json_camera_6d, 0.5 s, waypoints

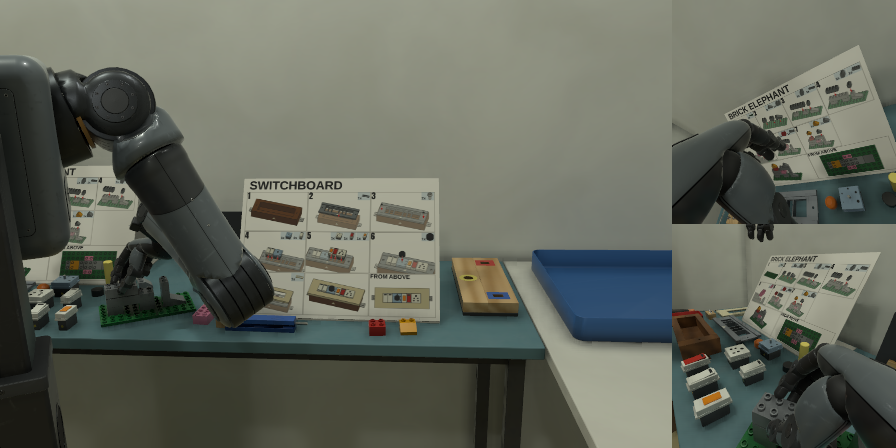R -448 125 1274, -51 86 5, -47 -33 82, 24, tips 17 28 123, 25 67 124, 6 69 125, -14 43 56. L -648 -96 1303, 3 96 27, 38 24 -89, 96, tips 17 13 122, 29 -106 123, 6 -107 125, -18 -107 121. Base. Camera 1286, -3 -96 -27
{"right": {"position": [-0.448, 0.125, 1.274], "rotation": [-0.720, -0.396, -0.570, -0.467, -0.331, 0.820], "gripper": 0.024, "thumb": [0.017, 0.028, 0.123], "index": [0.025, 0.067, 0.124], "middle": [0.006, 0.069, 0.125], "ring": [-0.014, 0.043, 0.056]}, "left": {"position": [-0.648, -0.096, 1.303], "rotation": [0.925, -0.126, 0.359, 0.380, 0.241, -0.893], "gripper": 0.096, "thumb": [0.017, 0.013, 0.122], "index": [0.029, -0.106, 0.123], "middle": [0.006, -0.107, 0.125], "ring": [-0.018, -0.107, 0.121]}, "base": [0.000, 0.000, 0.000]}

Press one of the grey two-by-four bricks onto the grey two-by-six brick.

{"right": {"position": [-0.448, 0.128, 1.271], "rotation": [-0.721, -0.394, -0.570, -0.467, -0.331, 0.820], "gripper": 0.009, "thumb": [0.021, 0.055, 0.113], "index": [0.024, 0.053, 0.120], "middle": [0.006, 0.054, 0.119], "ring": [-0.013, 0.042, 0.057]}, "left": {"position": [-0.648, -0.097, 1.303], "rotation": [0.925, -0.126, 0.359, 0.380, 0.241, -0.893], "gripper": 0.096, "thumb": [0.017, 0.013, 0.122], "index": [0.029, -0.106, 0.123], "middle": [0.006, -0.107, 0.125], "ring": [-0.018, -0.107, 0.121]}, "base": [0.000, 0.000, 0.000]}
